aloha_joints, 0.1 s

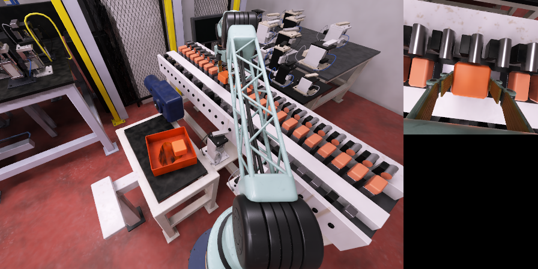R joints 34 70 42 -10 62 -119, 921 -666 892, -1 -18 -98, -100 1 0, 99. Torso joints 155. Base. Camera 45 165 1582, 54 -38 -75, -57 -82 0
[0.595, 1.223, 0.737, -0.172, 1.090, -2.082, 0.56, 0.155, 0.000, 0.000, 0.000]

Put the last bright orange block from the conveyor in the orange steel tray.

[0.595, 1.205, 0.731, -0.171, 1.113, -2.086, 0.51, 0.155, 0.000, 0.000, 0.000]
